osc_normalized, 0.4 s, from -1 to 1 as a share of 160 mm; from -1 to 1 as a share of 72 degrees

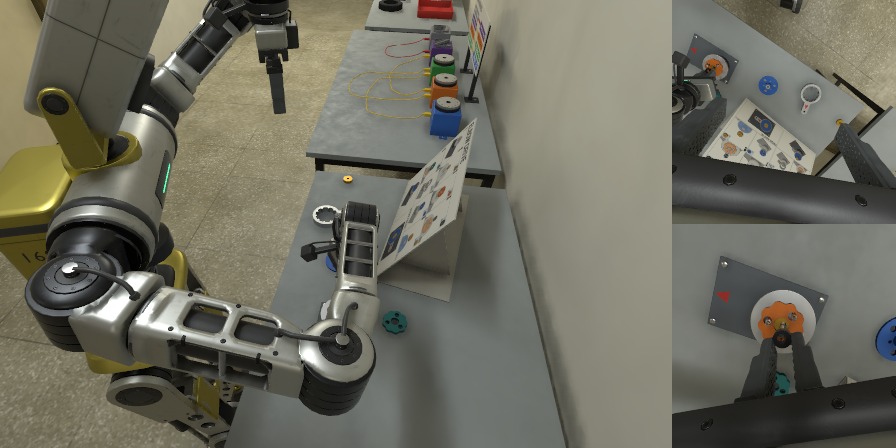R 390 -63 112, -13 -3 -99, -22 97 0, 17. L 304 156 466, 0 0 -100, 0 100 0, 110. Base. Camera 293 -525 786, 12 70 -70, 98 -18 0

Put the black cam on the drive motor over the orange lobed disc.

[0.000, -0.002, -0.023, 0.000, 0.000, 0.000, 0.72, 0.000, 0.000, 0.000, 0.000, 0.000, 0.000, -1.00, 0.000, 0.000, 0.000]
